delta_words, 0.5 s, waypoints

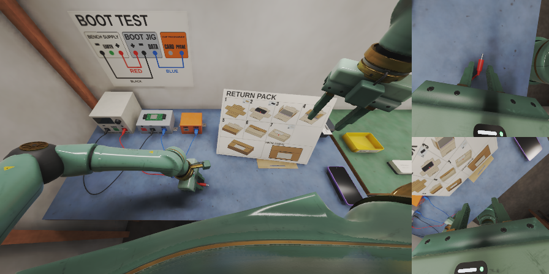R 292 248 225, 0 100 0, 82 0 -57, 50. L -21 581 169, 41 91 -6, -14 0 -99, 28. Base. Head -13 55. Camera 601, 0 82 57, 100 0 0

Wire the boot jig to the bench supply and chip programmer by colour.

R right 0 L right 2 down 4 tipaway 0 B500500500
